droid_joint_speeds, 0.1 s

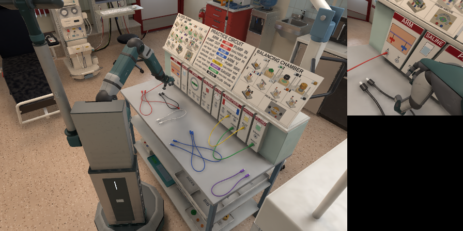R joints 36 47 101 -13 20, 588 -354 988, 24 7 -97, 62 -78 10, 39, tips 15 9 115, 15 84 116, 7 43 74. Torso joints 772. Base. Camera -964 -304 1978, 77 -4 -64, -6 -100 0

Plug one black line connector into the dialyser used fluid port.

[-0.17, 0.27, -0.30, -0.01, 0.78, 0.59, 0.000, 0.000, 0.000, 0.000, 0.000, 0.000, 0.000, 0.000, 0.000, -0.001, 0.000, 0.000, 0.00]
